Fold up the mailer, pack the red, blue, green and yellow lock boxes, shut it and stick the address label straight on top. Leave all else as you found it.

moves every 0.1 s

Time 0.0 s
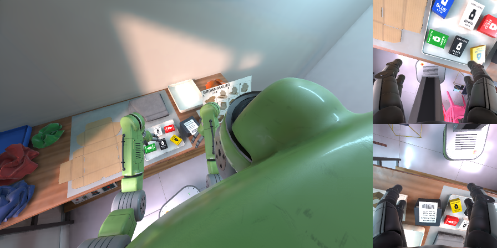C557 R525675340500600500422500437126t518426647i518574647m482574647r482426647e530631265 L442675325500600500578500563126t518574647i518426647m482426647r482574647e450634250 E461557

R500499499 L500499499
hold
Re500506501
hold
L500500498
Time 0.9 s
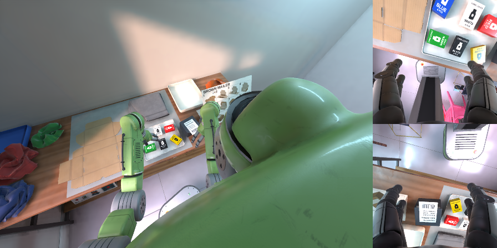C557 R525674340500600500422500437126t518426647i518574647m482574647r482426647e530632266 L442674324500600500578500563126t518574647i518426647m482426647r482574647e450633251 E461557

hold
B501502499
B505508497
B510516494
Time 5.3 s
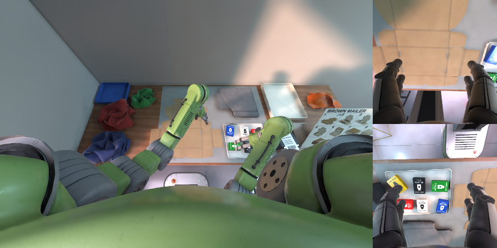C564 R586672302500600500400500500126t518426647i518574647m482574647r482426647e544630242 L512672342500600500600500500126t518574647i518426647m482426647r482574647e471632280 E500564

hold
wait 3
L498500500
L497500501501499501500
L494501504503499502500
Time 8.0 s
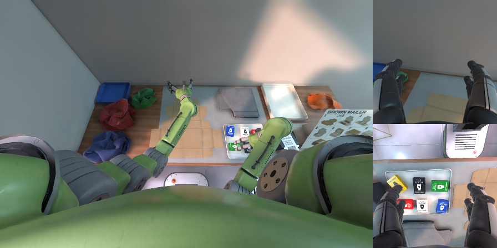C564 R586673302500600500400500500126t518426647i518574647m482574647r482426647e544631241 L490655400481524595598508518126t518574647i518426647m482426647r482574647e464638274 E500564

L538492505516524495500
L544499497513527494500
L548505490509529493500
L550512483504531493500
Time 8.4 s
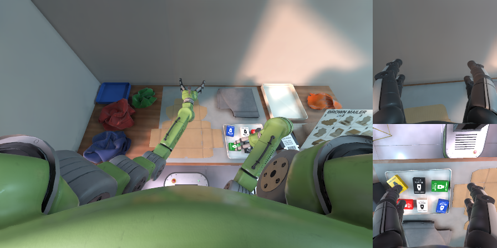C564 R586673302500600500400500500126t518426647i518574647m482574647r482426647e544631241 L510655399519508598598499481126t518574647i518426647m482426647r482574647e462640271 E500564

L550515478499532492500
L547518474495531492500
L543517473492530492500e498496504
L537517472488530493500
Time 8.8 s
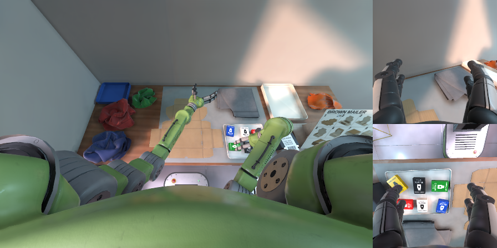C564 R586673302500600500400500500126t518426647i518574647m482574647r482426647e544631241 L531663388559510580581485443126t518574647i518426647m482426647r482574647e461639270 E500564

L530516475485528494500
L522512479483525495500
L513507484481523498500
L503505488479520501500
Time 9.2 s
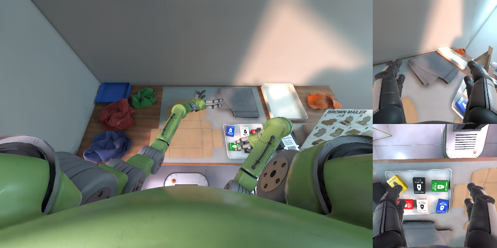C564 R586673302500600500400500500126t518426647i518574647m482574647r482426647e544631241 L540668380583523552556464425126t518574647i518426647m482426647r482574647e461636276 E500564

L493504494479516503500
L482504500478513507500
L470504505478509511500
L457505509477505515500
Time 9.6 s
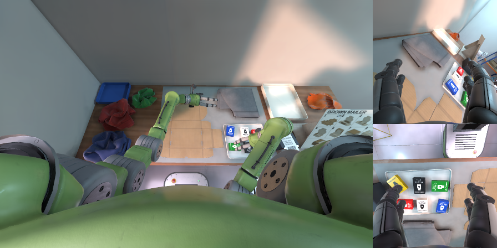C564 R586673302500600500400500500126t518426647i518574647m482574647r482426647e544631241 L531671380585544528550447431126t518574647i518426647m482426647r482574647e460631287 E500564

L447506511477500518500
L438503513478496520500
L432502513479493521500
L428499512481491521500
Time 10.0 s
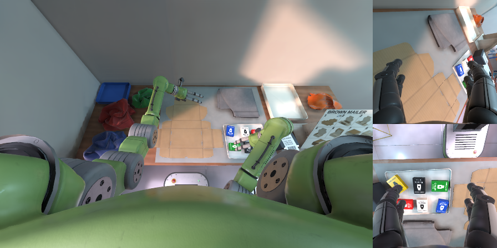C564 R586673302500600500400500500126t518426647i518574647m482574647r482426647e544631241 L505673385568572515569445452126t518574647i518426647m482426647r482574647e456622297 E500564

L428496510483489521500
L429493507485487521500
L431491504486487520500
L437490501488487518500
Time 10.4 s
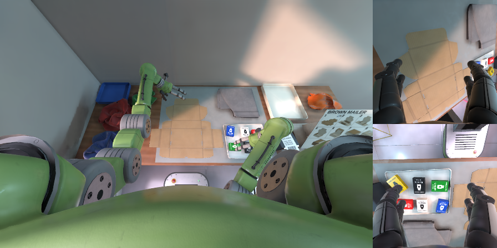C564 R586673302500600500400500500126t518426647i518574647m482574647r482426647e544631241 L475671387544590508588459477126t518574647i518426647m482426647r482574647e450614304 E500564

L443489499490488516500
L451489498491489514500
L459489497493491512500
L468491497495493509500
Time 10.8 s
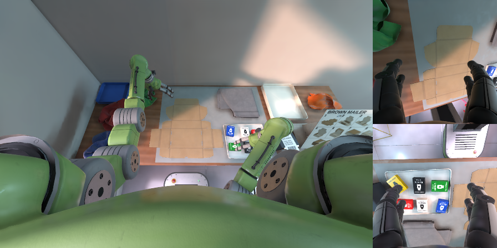C564 R586673302500600500400500500126t518426647i518574647m482574647r482426647e544631241 L456668386526597502596474495126t518574647i518426647m482426647r482574647e446608308 E500564

L477493497497495507500
L486495498498497505500
L494497498
hold
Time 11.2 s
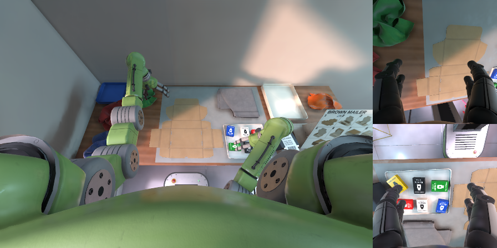C564 R586673302500600500400500500126t518426647i518574647m482574647r482426647e544631241 L451666386521598501598479499126t518574647i518426647m482426647r482574647e445606308 E500564

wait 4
L500499498
hold
hold
hold
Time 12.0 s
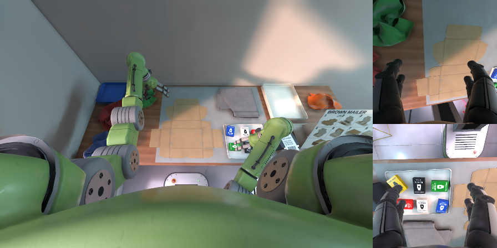C564 R586673302500600500400500500126t518426647i518574647m482574647r482426647e544631241 L451666386521598501598479499126t518574647i518426647m482426647r482574647e445606308 E500564

R483499504503500500500t500501500i500499500m500499500r500501500e501501501 Le499494502
R466499509507500500500t500508503i500488504m500488504r500512504
R457499511509500500500t500502500i500498500m500498500r500502500
R457500510508500500500t500504501i500494502m500494502r500506502e498504477
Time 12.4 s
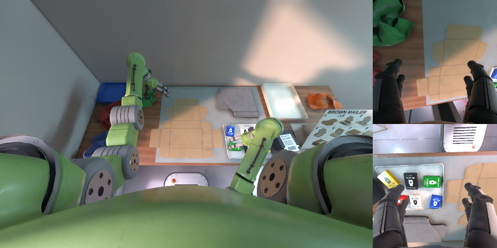C564 R575673305500600507400500500121t518431648i518567649m482567649r482433649e542632234 L451666385521598501598479499126t518574647i518426647m482426647r482574647e444605308 E500564

R500499499500500500500t500515503i500478504m500478504r500522504
Rt500531504i500454502m500454502r500546502
R513499497t500537502i500445497m500445497r500555497 L501499500
Rt500529498i500457492m500457492r500543492
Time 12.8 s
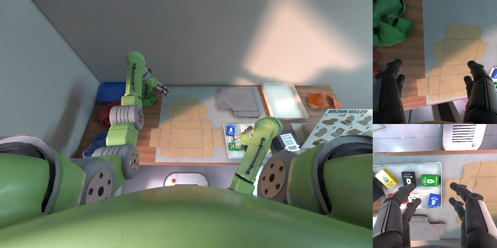C564 R575671305500600507400500500057t518458652i518530651m482530651r482470651e542631235 L451665386521598501598479499126t518574647i518426647m482426647r482574647e445605308 E500564

Rt500517496i500476492m500476492r500524492
Rt500467496i500546499m500546499r500454499
Rt500483497i500534501m500534501r500466501
Rt500483497i500535500m500535500r500465500 L500500498
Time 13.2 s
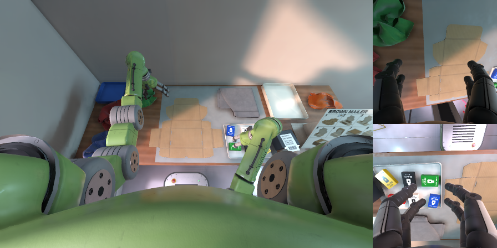C564 R575671305500600507400500500074t518449649i518539650m482539650r482461650e542631235 L451665386521598501598479499126t518574647i518426647m482426647r482574647e445605308 E500564

R500504499t500496498i500516497m500516497r500484497e501505501 L500504499e500504501
R500511499t500488499i500517499m500517499r500483499e500512501 L500511499e500511502
R500519499t500483499i500518499m500518499r500482499e500519500 L500518499e500518501
R500524500t500485499i500514499m500514499r500486499e500522500 L500523499e500522501
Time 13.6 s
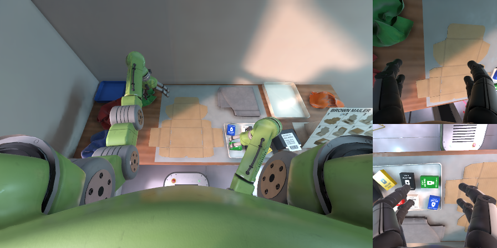C564 R575672305500600507400500500103t518441647i518559647m482559647r482441647e542631235 L451665386521598501598479499126t518574647i518426647m482426647r482574647e445605308 E500564

R500527499t500491500e500524500 L500526499e500524501
R500526499i500504500m500504500r500496500e500524500 L500526499e500524501
R500524499e500524500 L500523499e500523501
R500523499t500501500e500524500 L500522499e500522501
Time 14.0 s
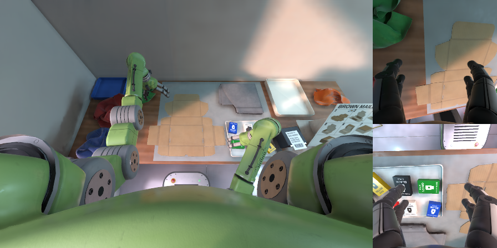C564 R575673305500600507400500500120t518431647i518568647m482568647r482432647e542632235 L451667386521598501598479499126t518574647i518426647m482426647r482574647e445605308 E500564

R500522499e500524500 L500522499e500523501
R500522499e500523501 L500522499e500523501
R500522499e500523501 L500522499e500523501
R500521499e500523501 L500520499e500522501
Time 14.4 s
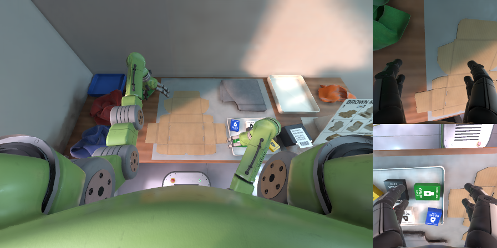C564 R575673305500600507400500500119t518433647i518568647m482568647r482432647e542632235 L451667386521598501598479499126t518574647i518426647m482426647r482574647e445605308 E500564

R500516499e501521502 L500516499e500520501
R500509499e501514502 L500508499e500513501
hold
hold
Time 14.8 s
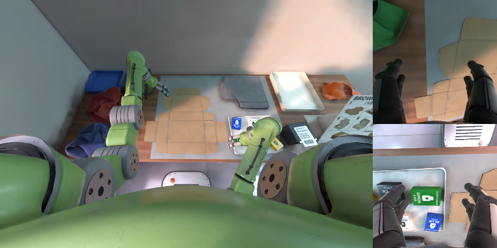C564 R575671305500600507400500500119t518433647i518568647m482568647r482432647e542631235 L451665386521598501598479499126t518574647i518426647m482426647r482574647e445605308 E500564

hold
hold
hold
L500500499
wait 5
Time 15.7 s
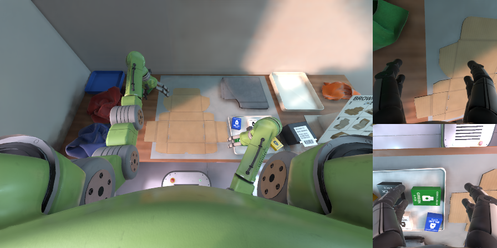C564 R575672305500600507400500500119t518433647i518568647m482568647r482432647e542632235 L451665386521598501598479499126t518574647i518426647m482426647r482574647e445605308 E500564

hold
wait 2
R488495506502500502500 L501501499t500495500i500505500m500505500r500495500
R476489513503500503500 L502502499t500491503i500513504m500513504r500487504
R469487517504499504500 L502503499t500499500i500501500m500501500r500499500
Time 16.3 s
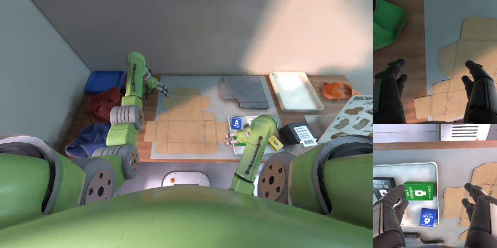C564 R570669308498600509400498500119t518432647i518568647m482568647r482432647e543631235 L451666386521598501598479499123t518570647i518431647m482431647r482569647e445605308 E500564

R469487517504499504500e508501505 L502503500t500496499i500503499m500503499r500497499
R500500499500500500500e500500501 L500499499t500493498i500506498m500506498r500494498
Lt500491499
Lt500487502i500520503m500520503r500480503
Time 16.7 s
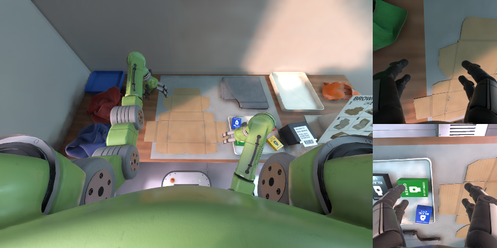C564 R567668310497599510400497500119t518432647i518568647m482568647r482432647e544630235 L451666386521598501598479499106t518561647i518439647m482439647r482561647e445605308 E500564

Lt500473501i500541499m500541499r500459499
R500499499 Lt500463498i500554492m500554492r500446492
Lt500510498i500491497m500491497r500509497
R499498507 L500500499t500519498i500478499m500478499r500522499
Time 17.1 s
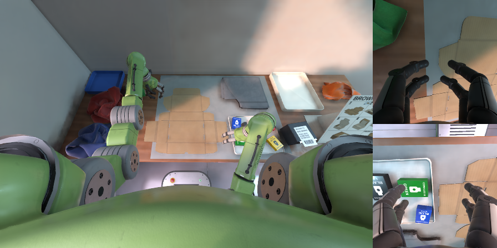C564 R567668310497599510400497500119t518432647i518568647m482568647r482432647e544630235 L451666386521598501598479499056t518543648i518471647m482471647r482529647e445605308 E500564

R497496519499500499500 L501502499t500519499i500475501m500475501r500525501
R496495528 L502503499t500496499i500500493m500500493r500500493
R495494531499500499500 L502502500t500486496i500511488m500511488r500489488
R495494531498501499500 L502502500t500484491i500513485m500513485r500487485
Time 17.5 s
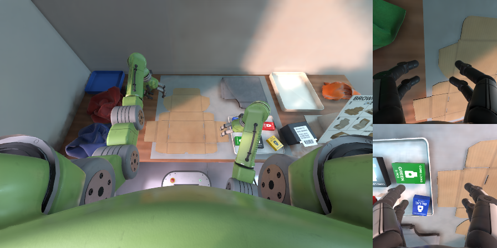C564 R565666322499600508400499500119t518432647i518568647m482568647r482432647e548629244 L452667386521598501598479499065t518545645i518463639m482463639r482537639e445605308 E500564

R495494530 L501502499t500488489i500511489m500511489r500489489
R488495524500500499500 L501503499t500488487i500509494m500509494r500491494
R477497515502500499500 L501502499t500490492i500503498m500503498r500497498
R469499509504500500500 L502502499t500493495i500503499m500503499r500497499
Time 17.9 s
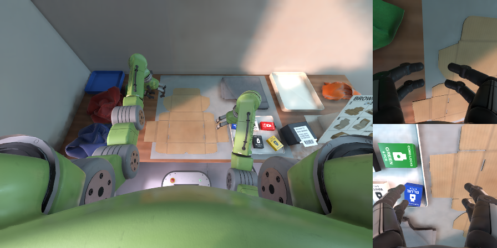C564 R558665331500600508400500501119t518432647i518568647m482568647r482432647e549628253 L452669386521598501598479499041t518529632i518472631m482472631r482528631e445606308 E500564

R466500507504500500500 L502502498t500495499
R466500508504500500500 L502503498t500504504i500507498m500507498r500493498
R466500509504500501500 L502503499t500501502i500501500m500501500r500499500
R466501506505500501500 L502503500t500498499
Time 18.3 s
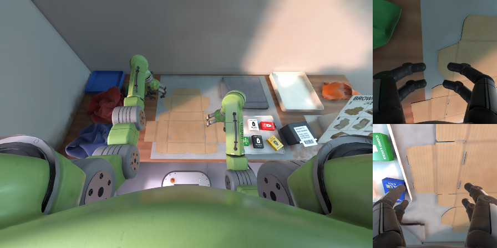C564 R544665335500599514400500501119t518432647i518568647m482568647r482432647e549628254 L453670386521598501598479499038t518530634i518476630m482476630r482524630e446606308 E500564

R467502501507500501500 L501502500t500496497
R468503496508500501500e500510487 L501502499e500499501
R468504494509500501500 L502501498500499500500
R468504495509499500500 L502502498
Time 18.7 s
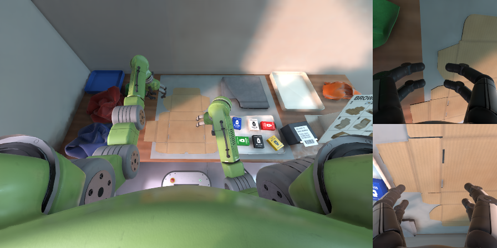C564 R532666334500597523400500501119t518432647i518568647m482568647r482432647e549631249 L454670386521598500598479500035t518526631i518474630m482474630r482526630e446605308 E500564

R468504496508499500500 L502502499
R468504496508500501500 L501503500
R467504496508500501500 L501502500
R469505495509500501500 L501501500
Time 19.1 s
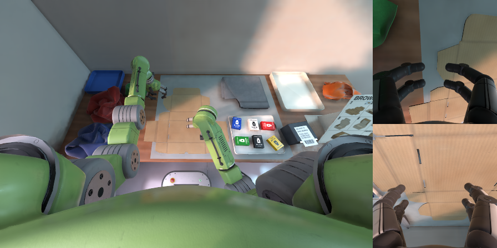C564 R516668333500593536400500500119t518432647i518568647m482568647r482432647e550633246 L454672386521598500598479500036t518526631i518474630m482474630r482526630e446606309 E500564

R471507493509499501500 L501500499
R473508491509499500500
R473508491509500500500
R472508492509500501500
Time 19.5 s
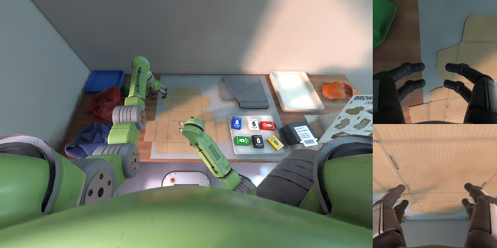C564 R506671331501588547400501500119t518432647i518568647m482568647r482432647e552634243 L454672386521598500598479500036t518526631i518474630m482474630r482526630e446606309 E500564

R472508493509500501500
R479506494507499501500
hold
hold
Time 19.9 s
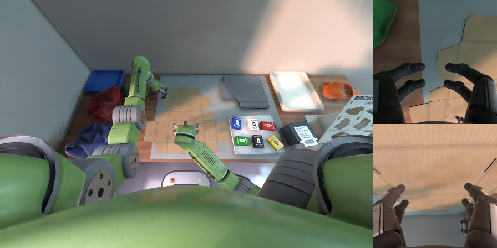C564 R498673329500584555400500500119t518432647i518568647m482568647r482432647e554635243 L454672386521598500598479500036t518526631i518474630m482474630r482526630e446606309 E500564

hold
hold
hold
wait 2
R501499499500501500500
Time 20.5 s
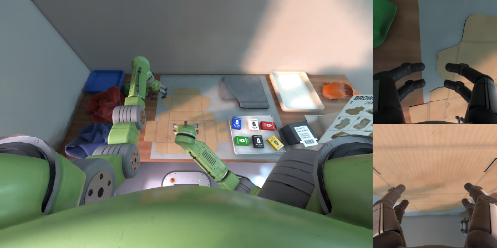C564 R498673329499584555400499500119t518432647i518568647m482568647r482432647e554635243 L454672386521598500598479500036t518526631i518474630m482474630r482526630e446606309 E500564

hold
hold
R500500499 L501500499
R500502499 L504505500500500498500
R500504499 L507510500500500496500
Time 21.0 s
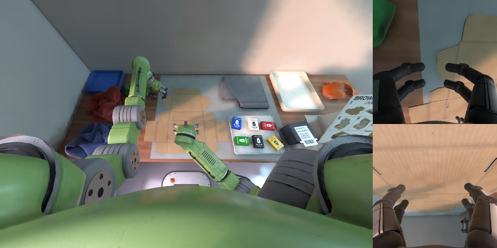C564 R498673329500584555400499501119t518432647i518568647m482568647r482432647e554635243 L455673386522598500598478500036t518526631i518474630m482474630r482526630e446606309 E500564

R500505499 L509512501500500495500
R501505499500499499500 L510513500500500495500
R501505499 L510512500501500495500
R501505499 L509512500501500495500
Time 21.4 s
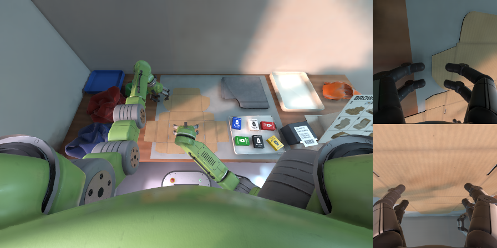C564 R498675329500584554400500500119t518432647i518568647m482568647r482432647e554635243 L458678387528596500596472500036t518526631i518474630m482474630r482526630e446607311 E500564

R501504498 L506508500
L503504500
R500502499 L501503499500500500500
L500502499
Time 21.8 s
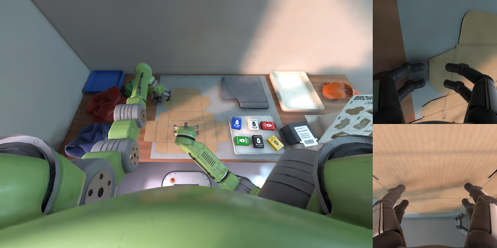C564 R498677329500584554400500500119t518432647i518568647m482568647r482432647e554636243 L461681387531595500595469500036t518526631i518474630m482474630r482526630e446607312 E500564

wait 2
R501500499
hold
L501499499
R500500499
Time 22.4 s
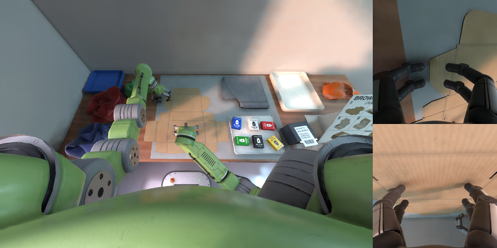C564 R498677329500584554400500500119t518432647i518568647m482568647r482432647e554636243 L461682387531595500595469500036t518526631i518474630m482474630r482526630e446607312 E500564

R500501499 L501500499
R500502499 L500501499
R500503499 L500501499
L500501499
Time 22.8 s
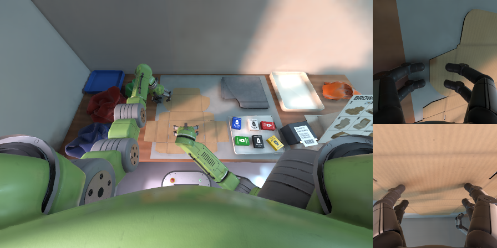C564 R498678329499584555400500500119t518432647i518567647m482568647r482432647e554636243 L461683388531595500595469500036t518526631i518474630m482474630r482526630e446607312 E500564

R501504499 L500501499
hold
Ri500501500
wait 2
R500505499 L501500499
L502501499
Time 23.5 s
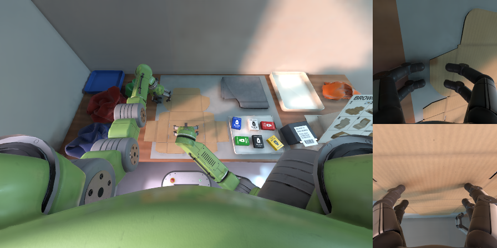C564 R498678329499584555400499500119t518432646i518567647m482568647r482432647e554636243 L461683388531595500595469500036t518526631i518474630m482474630r482526630e446607312 E500564

hold
L501501499
Rt501500501 L501501499
hold
Ri500502500
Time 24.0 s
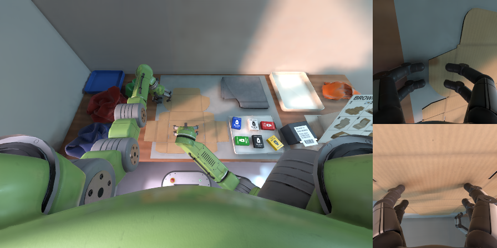C564 R498678329499584555400499500119t518432647i518567647m482568647r482432647e554636243 L461683388531595501595469500035t518526631i518474630m482474630r482526630e446607313 E500564

R501506499t501501500i500503499 Li500499501m500499501
hold
L502501499
L503501499
L504501499
Ri500503499 L505501499
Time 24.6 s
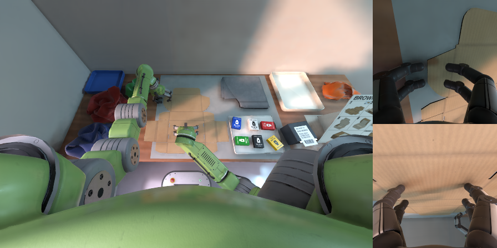C564 R498678329499584555400499500119t518432647i518567646m482568647r482432647e554636243 L462683388531595501595469500036t518526631i518474630m482474630r482526630e447607313 E500564

L505501499
L505501499
L505501499
Ri500504500 L505501499
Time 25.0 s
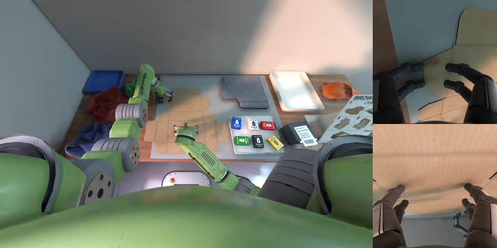C564 R498678329500584555400500500119t518432647i518567646m482568647r482432647e554636243 L464683388531595501595469500036t518526631i518474630m482474630r482526630e448607312 E500564

L504501499m500500501
hold
Rt501502501
Li500502501
Lm500502501
Ri500502500 L502500499500500498500
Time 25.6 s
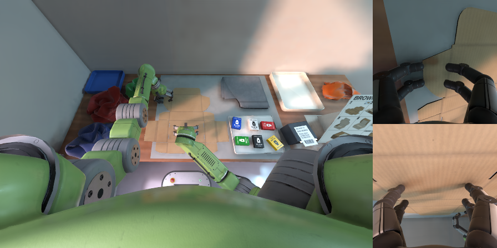C564 R498678329500584555400500500121t518432647i518569647m482568647r482432647e554636243 L464683388531595501595469500037t518526631i518472631m482472631r482526630e448607313 E500564

L502499499500500497500i500502500m500503500
Rt501502500i500501499 L502498499500500497500
Ri500501499 L502496499500500497500i500503499
L502495499500500496500m500504499
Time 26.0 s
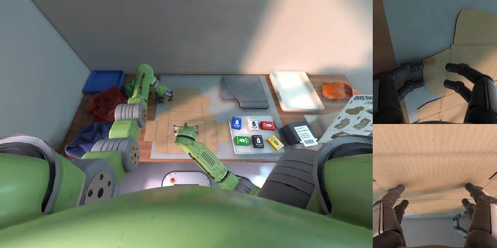C564 R498678329500584555400500500122t519431646i518569646m482568647r482432647e554636243 L464682388534594501594466499037t518526631i518472632m482472632r482526630e447607312 E500564

L502494499500500495500i500504499
R501505499t501503501 L501494499500500494500i500504498m500504498
Ri500500501 L501494499500500494500m500504498
Ri500499501 L501494500500500494500i500501499
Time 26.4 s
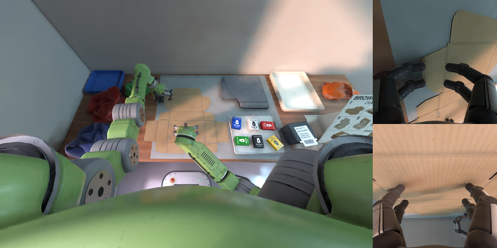C564 R498678329500584555400500500122t519432646i518569646m482568647r482432647e554636243 L465680387541591500591459499034t518526631i518476630m482475631r482526630e445606312 E500564

L500495500500500495500i500499500m500501500
Rt501503501 L500497499500500496500i500498501m500498501
Ri500498500 L500499499
hold
